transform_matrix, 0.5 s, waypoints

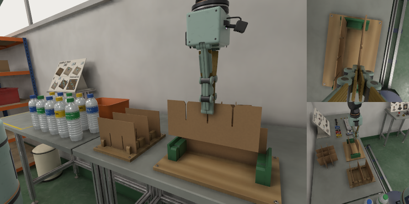R 431 -696 203, 0 2 -100, -100 -1 0, 2. Camera -53 -844 325, 80 56 -20, 56 -83 -7
matrix: 0.010 -1.000 0.001 0.431 -1.000 -0.010 0.022 -0.696 -0.022 -0.001 -1.000 0.203; gripper: 0.002

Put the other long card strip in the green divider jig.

matrix: -0.001 -1.000 0.002 0.431 -1.000 0.001 0.001 -0.711 -0.001 -0.002 -1.000 0.187; gripper: 0.000
